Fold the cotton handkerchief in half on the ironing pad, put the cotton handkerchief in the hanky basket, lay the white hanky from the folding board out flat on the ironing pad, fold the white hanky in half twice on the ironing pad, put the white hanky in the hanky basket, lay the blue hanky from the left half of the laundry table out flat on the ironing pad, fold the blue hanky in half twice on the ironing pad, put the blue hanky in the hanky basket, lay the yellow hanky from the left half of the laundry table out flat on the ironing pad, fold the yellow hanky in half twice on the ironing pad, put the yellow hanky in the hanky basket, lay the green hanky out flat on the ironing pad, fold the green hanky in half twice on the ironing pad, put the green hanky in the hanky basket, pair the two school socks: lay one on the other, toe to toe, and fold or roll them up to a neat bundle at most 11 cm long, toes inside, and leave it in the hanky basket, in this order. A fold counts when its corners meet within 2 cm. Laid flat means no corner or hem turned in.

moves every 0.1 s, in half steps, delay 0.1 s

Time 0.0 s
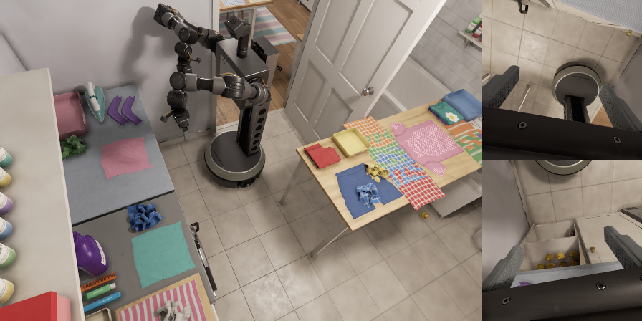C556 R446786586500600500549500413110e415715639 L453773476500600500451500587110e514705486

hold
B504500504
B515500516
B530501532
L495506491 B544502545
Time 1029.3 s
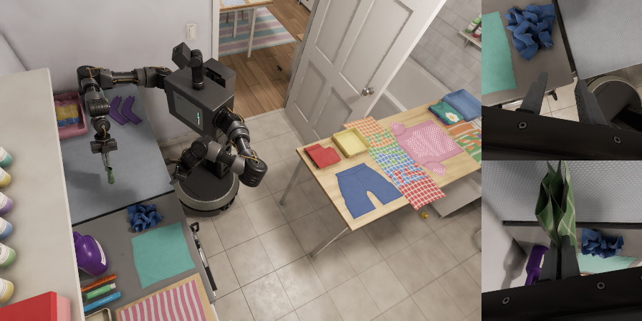C556 R360801438499587450586526544003e335740527 L447792415450587494504509600038e538738397

R431494570502522502500
R429492571500524504500
R427492571500524504500e483486573
R425492573502524504500e489476575
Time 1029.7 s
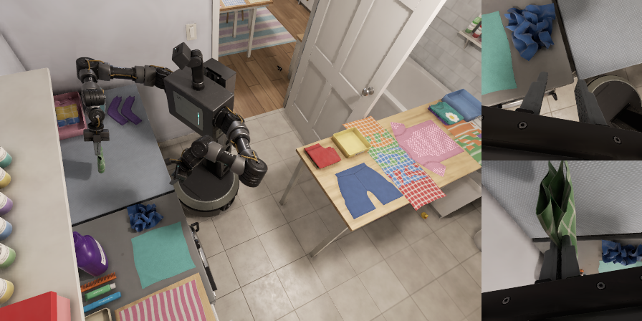C556 R346799453489587452592527529003e329739542 L447792414450587495504509600038e538738397

R429492573502524502500e491484574
R429494573500524502500e493490572
R429494571500524502500e497486570
R429492571502524504500
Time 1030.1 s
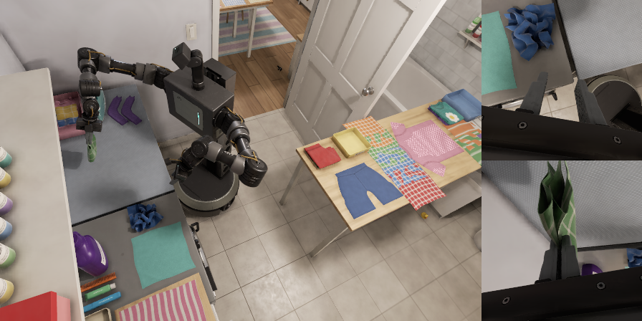C556 R331798468479587454595529513003e327736557 L447792415450587494504509600038e538738397

R429492573502524504500e500494564
R429492571500524504500e502496564
R429494573500524502500e504498562
R431494574500524502500e504502556
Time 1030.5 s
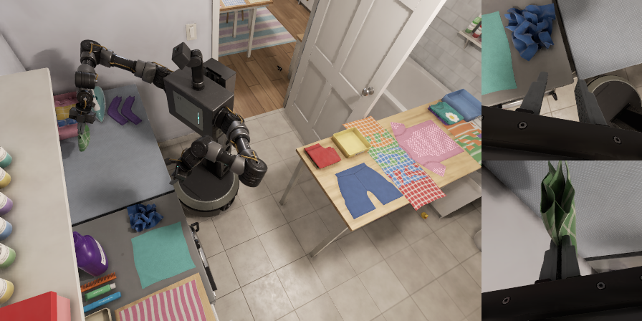C556 R316796483470586459595531497003e327735571 L447792415450587494504509600038e538738397

R431494574500526504500e506500555
R431496576502526504500e506504553
R431498578502526504500e505512548
R432500580500528504500e503520546
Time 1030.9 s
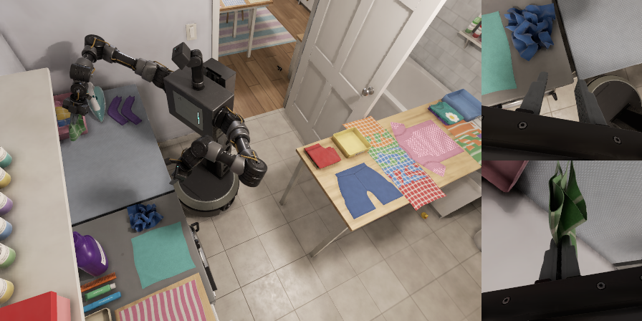C556 R300795501461585466592533478003e329736586 L447792415450587494504509600038e538738397

R434502580500530504500e503520544
R436504582500530504500e505520542
R436506584502530504500
R438506584502530504500
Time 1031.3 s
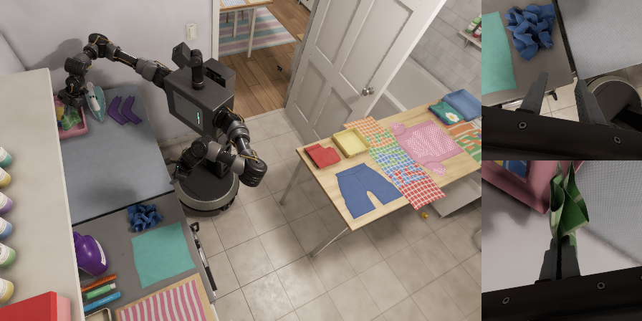C556 R288796515454584473586535462003e329739593 L447792415450587494504509600038e538738397

R438508582502530504500
R438508582500530504500
R438508582500530504500
R440506584500530504500e506514524
